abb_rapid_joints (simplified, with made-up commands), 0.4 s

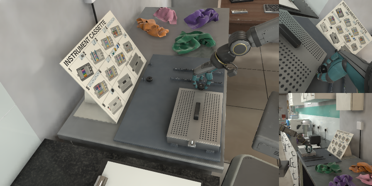R joints -15 -11 4 131 -1 23 4, 412 135 61, 0 0 -100, 96 29 0, 14, tips 12 20 105, 13 55 106, 6 38 59. Torso joints 481. Base. Camera 189 779 642, 48 -57 -67, -82 -56 -11
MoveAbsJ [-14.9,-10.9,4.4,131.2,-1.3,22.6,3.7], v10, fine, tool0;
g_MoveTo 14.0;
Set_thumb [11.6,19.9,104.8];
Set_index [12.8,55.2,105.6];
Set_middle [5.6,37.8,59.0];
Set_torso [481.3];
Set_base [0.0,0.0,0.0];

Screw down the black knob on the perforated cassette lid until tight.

MoveAbsJ [-14.9,-10.9,4.5,131.1,-1.4,22.7,3.9], v10, fine, tool0;
g_MoveTo 17.4;
Set_thumb [2.5,18.7,104.8];
Set_index [22.5,56.8,105.6];
Set_middle [5.6,37.7,59.1];
